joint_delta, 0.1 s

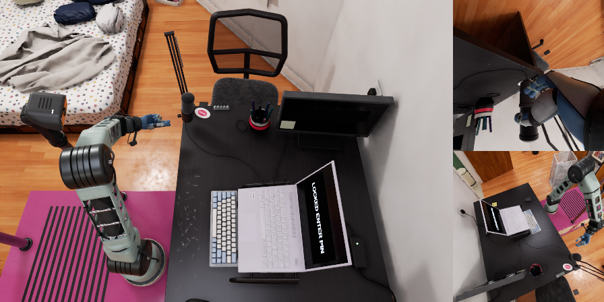R joints -84 16 19 122 -84 60 -7, 351 472 139, 99 11 -2, -8 59 -80, 41, tips 13 13 104, 20 66 106, 6 67 105, -8 34 55, -18 33 50. Camera 666 -220 1196, -4 46 -88, 100 2 -4

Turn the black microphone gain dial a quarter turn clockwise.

R499548504465491492430501t500500500i500500500m500500500r500500499l500500500
